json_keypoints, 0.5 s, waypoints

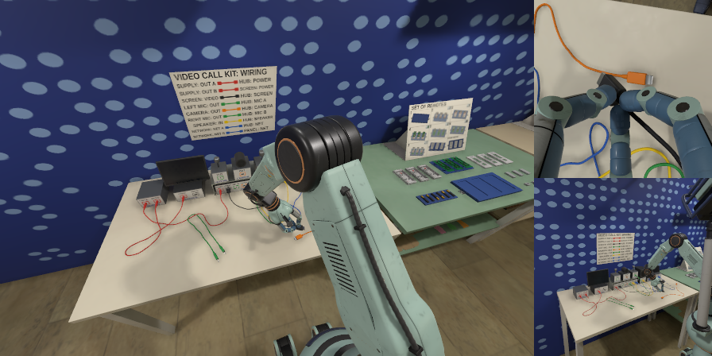R 402 -11 85, -22 -53 -82, 23 79 -58, 4, tips 0 -16 148, 7 2 142, -8 1 142. Base. Head -14 44. Camera 52 190 731, 70 -17 -69, -24 -97 0
{"arm": {"points": [428.5, 53.1, 183.1, 399.2, -20.5, 92.1, 404.7, -1.5, 78.2], "thumb": [0.0, -15.8, 148.1], "index": [6.7, 1.5, 142.4], "middle": [-7.5, 1.1, 141.6]}, "base": [0.0, 0.0, 0.000], "head": [-0.244, 0.767]}

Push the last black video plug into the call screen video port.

{"arm": {"points": [437.7, 176.5, 195.6, 456.2, 106.7, 99.3, 450.1, 122.6, 88.7], "thumb": [0.0, -15.9, 148.1], "index": [-3.1, -0.4, 136.7], "middle": [3.3, -0.4, 135.8]}}
